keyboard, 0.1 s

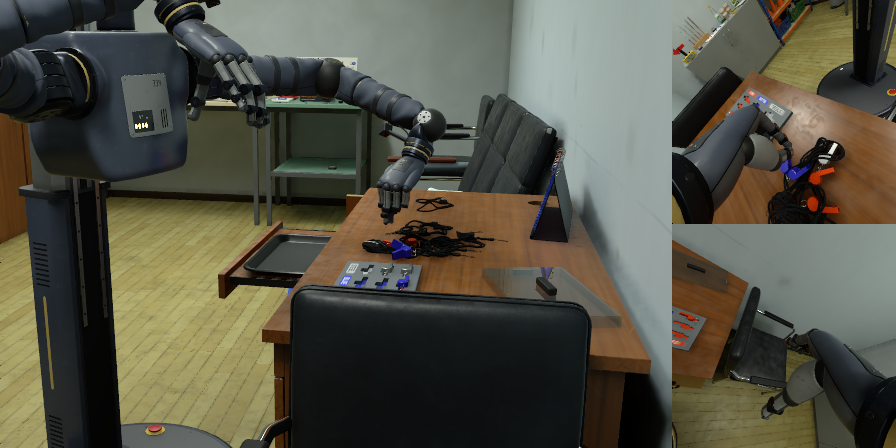R -155 117 1109, 0 100 0, 89 0 -46, 96, tips 15 -12 123, 21 106 124, 4 106 125, -13 107 122, -28 104 102. L 116 389 1615, -7 100 7, 61 -1 79, 0, tips 15 -39 124, 17 -50 125, 6 -45 65, -10 -42 58, -22 -41 53. Base. Camera 1234, 0 24 97, 100 -1 0

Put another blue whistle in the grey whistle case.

L> d2 s2 e8
